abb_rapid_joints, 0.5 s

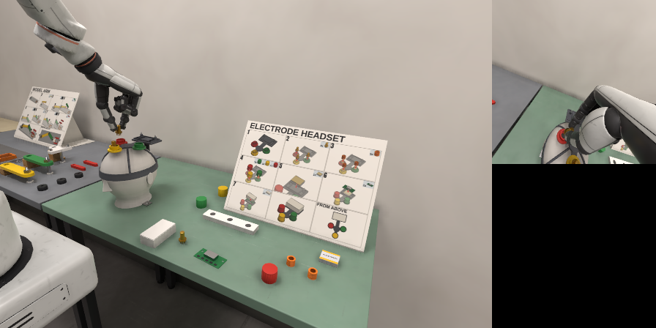R joints -34 2 124 -56 31 77, 547 267 1011, 5 16 -99, 98 -18 2, 0, tips 21 51 177, 23 79 179, 9 64 89, -14 60 80, -31 59 72. Torso joints 531. Base. Camera -18 -454 1210, 84 41 -36, 45 -89 4
MoveAbsJ [-34.0,2.3,123.9,-55.7,31.4,77.5], vmax, fine, tool0;
g_MoveTo 0.0;
Set_thumb [21.0,51.1,176.9];
Set_index [22.8,79.2,178.5];
Set_middle [9.4,63.8,89.2];
Set_ring [-14.1,60.2,79.6];
Set_little [-31.1,59.5,72.0];
Set_torso [530.5];
Set_base [0.0,0.0,0.0];

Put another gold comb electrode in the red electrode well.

MoveAbsJ [-33.8,3.3,124.5,-57.0,29.2,80.7], vmax, fine, tool0;
Set_thumb [22.2,60.5,173.7];
Set_index [23.7,70.5,175.7];
Set_middle [9.3,63.8,89.1];
Set_ring [-14.3,60.0,79.6];
Set_little [-30.3,59.0,72.0];
